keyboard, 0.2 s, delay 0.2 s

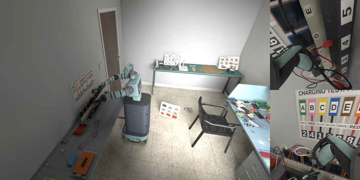R -600 1087 1529, -29 69 -66, -95 -14 27, 0, tips 15 32 90, 17 44 92, 5 37 55. L -608 1270 1499, -27 46 -85, 96 3 -29, 0, tips 9 -38 102, 16 -36 102, 2 -51 107. Base. Camera 2147, -1 55 83, 100 1 0

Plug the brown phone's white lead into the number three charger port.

R> r25 w23 L> d2 r20 w37 i1 q2 l1 thumb 0 -4 -3 index 0 2 -2 middle 0 2 -1
